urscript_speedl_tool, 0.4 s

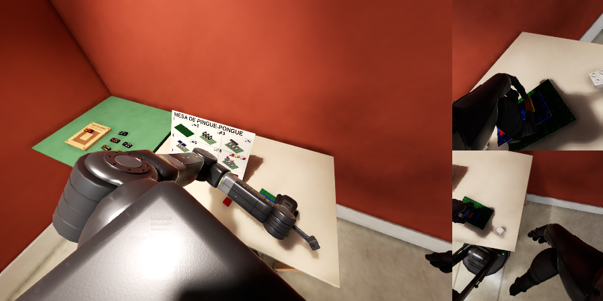R 470 411 -23, -59 77 -25, 46 57 67, 96, tips 15 -12 123, 21 106 124, 4 106 125, -13 107 122, -28 104 102. L 234 649 177, 4 100 1, -65 3 -76, 16, tips 16 -26 107, 18 -68 108, 6 -45 62, -10 -43 56, -22 -42 51. Base. Head 40 52. Camera 724, 0 79 62, 100 0 0

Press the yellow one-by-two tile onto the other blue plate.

speedl(in_tool([0.000, 0.000, 0.000, 0.00, 0.00, 0.00]), a=5) # right
rq_move(0) # right
set_thumb([0.000, 0.000, 0.000]) # right
set_index([0.000, 0.000, 0.000]) # right
set_middle([0.000, 0.000, 0.000]) # right
set_ring([0.000, 0.000, 0.000]) # right
set_little([0.000, 0.000, 0.000]) # right
speedl(in_tool([0.002, 0.001, 0.021, -0.01, -0.01, -0.10]), a=5) # left
rq_move(253) # left
set_thumb([0.000, 0.000, 0.000]) # left
set_index([0.000, 0.000, 0.000]) # left
set_middle([0.000, 0.000, 0.000]) # left
set_ring([0.000, 0.000, 0.000]) # left
set_little([0.000, 0.000, 0.000]) # left
set_base([0.000, 0.000, 0.000])
set_head([0.00, 0.00])
